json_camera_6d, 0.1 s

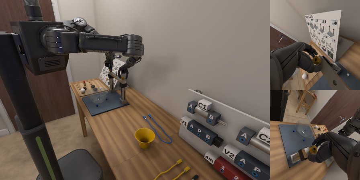R -88 -95 1014, -2 90 44, -92 -18 34, 35, tips 13 16 104, 20 63 105, 5 63 106, -8 34 55, -18 33 50. L -216 -181 1192, -1 90 44, 38 41 -83, 35, tips 13 -16 104, 20 -63 105, 5 -63 105, -8 -34 55, -18 -33 50. Base. Camera 590, 2 -90 -44
{"right": {"position": [-0.088, -0.095, 1.014], "rotation": [-0.385, 0.398, -0.833, -0.923, -0.182, 0.340], "gripper": 0.035, "thumb": [0.013, 0.016, 0.104], "index": [0.020, 0.063, 0.105], "middle": [0.005, 0.063, 0.106], "ring": [-0.008, 0.034, 0.055], "little": [-0.018, 0.033, 0.050]}, "left": {"position": [-0.216, -0.181, 1.192], "rotation": [0.925, -0.153, 0.347, 0.379, 0.409, -0.830], "gripper": 0.035, "thumb": [0.013, -0.016, 0.104], "index": [0.020, -0.063, 0.105], "middle": [0.005, -0.063, 0.105], "ring": [-0.008, -0.034, 0.055], "little": [-0.018, -0.033, 0.050]}, "base": [0.000, 0.000, 0.000]}

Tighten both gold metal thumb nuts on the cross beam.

{"right": {"position": [-0.089, -0.096, 1.015], "rotation": [-0.238, 0.422, -0.875, -0.971, -0.121, 0.205], "gripper": 0.035, "thumb": [0.013, 0.015, 0.104], "index": [0.020, 0.063, 0.105], "middle": [0.005, 0.063, 0.106], "ring": [-0.008, 0.034, 0.055], "little": [-0.017, 0.033, 0.049]}, "left": {"position": [-0.215, -0.183, 1.191], "rotation": [0.854, -0.216, 0.474, 0.520, 0.380, -0.765], "gripper": 0.035, "thumb": [0.013, -0.015, 0.104], "index": [0.020, -0.063, 0.105], "middle": [0.005, -0.063, 0.105], "ring": [-0.008, -0.034, 0.055], "little": [-0.017, -0.033, 0.050]}, "base": [0.000, 0.000, 0.000]}
